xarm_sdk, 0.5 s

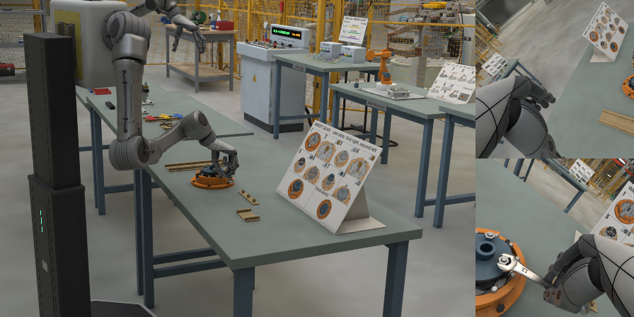R 411 -276 71, 4 0 -100, 95 -30 4, 8, tips 17 38 134, 26 62 135, 7 63 135, -11 47 60. L 568 211 467, 0 0 -100, -64 77 0, 104, tips 9 10 133, 25 -112 135, 6 -113 135, -11 -113 131. Base. Camera -840 -1970 743, 59 76 -28, 79 -61 2
right.set_servo_cartesian([411.3, -276.0, 70.7, 177.5, -0.5, 72.7])
right.set_gripper_position(66)
right.move_thumb(16.5, 38.2, 134.2)
right.move_index(26.1, 62.1, 135.5)
right.move_middle(7.0, 62.8, 134.8)
right.move_ring(-10.9, 46.9, 60.2)
left.set_servo_cartesian([568.3, 211.3, 466.6, 179.8, 0.1, -140.1])
left.set_gripper_position(850)
left.move_thumb(8.8, 9.9, 133.1)
left.move_index(24.9, -112.5, 134.8)
left.move_middle(6.5, -112.6, 135.3)
left.move_ring(-11.4, -113.3, 131.3)
base.move(0.0, 0.0, 0.0)

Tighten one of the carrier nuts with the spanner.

right.set_servo_cartesian([382.3, -261.4, 70.4, 177.7, -0.6, 51.5])
right.set_gripper_position(0)
right.move_thumb(15.5, 58.2, 127.2)
right.move_index(23.7, 52.1, 132.0)
right.move_middle(5.8, 54.5, 131.1)
right.move_ring(-10.9, 46.3, 60.3)
left.set_servo_cartesian([568.0, 211.4, 466.7, 179.9, 0.1, -140.1])
base.move(0.0, -0.1, 0.0)
